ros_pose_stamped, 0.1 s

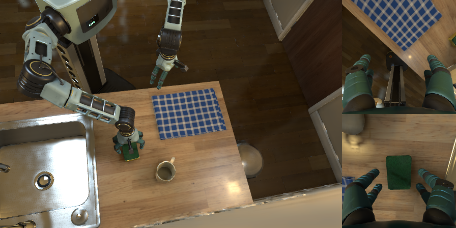R 548 -339 977, 13 -11 -99, -66 -75 0, 78, tips 19 -48 131, 19 47 131, -19 47 131, -19 -47 131. L 502 -34 1124, 0 0 -100, 0 -100 0, 112, tips 19 66 131, 19 -66 131, -19 -66 131, -19 66 131. Camera 764 -554 2048, -13 38 -92, 82 56 11
right_pose: {position: {x: 0.5480, y: -0.3395, z: 0.9765}, orientation: {x: 0.933, y: -0.350, z: 0.080, w: 0.030}}
right_gripper: {position: 0.0784}
right_thumb: {thumb_x: 0.0186, thumb_y: -0.0479, thumb_z: 0.1311}
right_index: {index_x: 0.0186, index_y: 0.0467, index_z: 0.1311}
right_middle: {middle_x: -0.0186, middle_y: 0.0466, middle_z: 0.1311}
right_ring: {ring_x: -0.0186, ring_y: -0.0466, ring_z: 0.1312}
left_pose: {position: {x: 0.5024, y: -0.0344, z: 1.1243}, orientation: {x: -1.000, y: 0.000, z: 0.001, w: 0.001}}
left_gripper: {position: 0.1117}
left_thumb: {thumb_x: 0.0186, thumb_y: 0.0661, thumb_z: 0.1310}
left_index: {index_x: 0.0186, index_y: -0.0662, index_z: 0.1310}
left_middle: {middle_x: -0.0186, middle_y: -0.0662, middle_z: 0.1310}
left_ring: {ring_x: -0.0186, ring_y: 0.0662, ring_z: 0.1310}

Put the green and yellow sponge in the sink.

right_pose: {position: {x: 0.5478, y: -0.3405, z: 0.9440}, orientation: {x: 0.933, y: -0.350, z: 0.081, w: 0.030}}
right_gripper: {position: 0.0728}
right_thumb: {thumb_x: 0.0186, thumb_y: -0.0456, thumb_z: 0.1311}
right_index: {index_x: 0.0186, index_y: 0.0446, index_z: 0.1311}
right_middle: {middle_x: -0.0186, middle_y: 0.0445, middle_z: 0.1311}
right_ring: {ring_x: -0.0186, ring_y: -0.0455, ring_z: 0.1311}
left_pose: {position: {x: 0.5026, y: -0.0344, z: 1.1242}, orientation: {x: -1.000, y: 0.000, z: 0.000, w: 0.000}}
